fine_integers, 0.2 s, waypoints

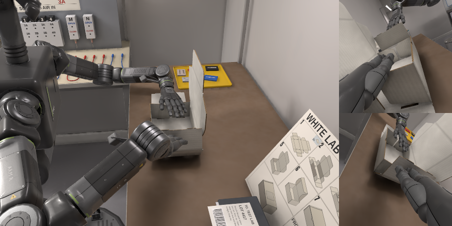R 400 -290 106, 7 4 -100, 43 90 6, 28, tips 56 104 74, 26 143 97, 5 151 104, -18 145 98, -40 123 85. L 478 75 13, -15 -51 -85, -13 86 -50, 28, tips 51 -105 74, 27 -143 97, 5 -154 102, -17 -145 97, -40 -124 84. Base. Camera 302 -920 720, 15 82 -56, 98 -20 -1
39999,-28972,10625,6760,30088,752,2824,5553,10369,7421,2601,14270,9720,452,15116,10391,-1750,14495,9768,-3976,12261,8542,47836,7517,1326,1300,-28586,7804,2846,5134,-10498,7395,2709,-14305,9677,464,-15383,10152,-1738,-14504,9740,-4003,-12365,8383,0,0,0

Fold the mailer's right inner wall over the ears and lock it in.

41556,-25679,11251,5515,30648,1139,2942,5554,10366,7423,2619,14405,9583,434,15309,10257,-1800,14412,9836,-3973,12263,8538,47697,7535,520,1381,-28337,7730,2849,5189,-10499,7488,2646,-14297,9673,465,-15382,10154,-1753,-14440,9779,-4003,-12165,8584,-2,-6,0
